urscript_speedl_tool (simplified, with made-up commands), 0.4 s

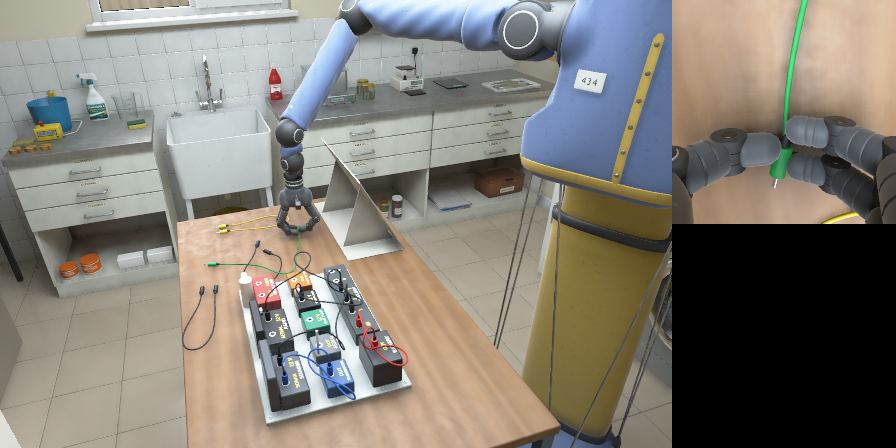R -159 862 1462, 1 100 0, -99 1 -13, 2, tips 0 -14 158, 15 10 160, -15 12 161. Base. Camera 871, -2 50 87, 100 3 0

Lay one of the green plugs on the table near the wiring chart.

speedl(in_tool([0.001, 0.001, 0.013, 0.00, 0.00, 0.00]), a=5)
rq_move(255)
set_thumb([0.000, 0.000, 0.000])
set_index([0.000, 0.000, -0.002])
set_middle([0.000, 0.000, 0.000])
set_base([0.000, 0.000, 0.000])
